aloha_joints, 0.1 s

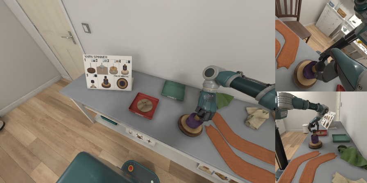R joints 96 34 -108 78 116 -109 -146, 500 -184 173, 1 -4 -100, -98 -17 0, 44, tips 15 17 125, 24 76 125, 6 76 125, -10 41 66, -21 39 60. Torso joints 696. Base. Camera 125 31 635, 60 29 -75, 43 -90 0
[1.674, 0.588, -1.887, 1.365, 2.029, -1.901, -2.540, 0.46, 0.015, 0.017, 0.125, 0.024, 0.076, 0.125, 0.006, 0.076, 0.125, -0.010, 0.041, 0.066, -0.021, 0.039, 0.060, 0.696, 0.000, 0.000, 0.000]

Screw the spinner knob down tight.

[1.674, 0.590, -1.885, 1.364, 2.034, -1.901, -2.532, 0.35, 0.015, 0.022, 0.125, 0.024, 0.072, 0.125, 0.006, 0.072, 0.125, -0.010, 0.041, 0.066, -0.021, 0.039, 0.059, 0.696, 0.000, 0.000, 0.000]
